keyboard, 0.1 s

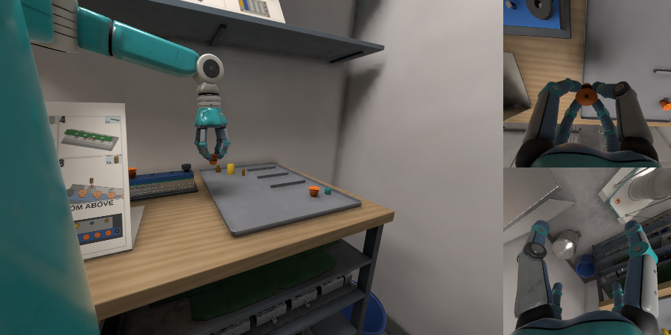R 400 74 8, 0 100 0, -64 0 77, 126, tips 0 -73 123, 72 0 123, 0 72 123, -72 0 123. L -108 104 525, 2 100 -2, 31 1 95, 26, tips 0 19 123, 20 0 123, 0 -20 123, -19 0 123. Base. Head 50 15. Camera 1117, 0 26 97, 100 0 0

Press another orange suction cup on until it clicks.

L> a23 f1 w4 q1 x15
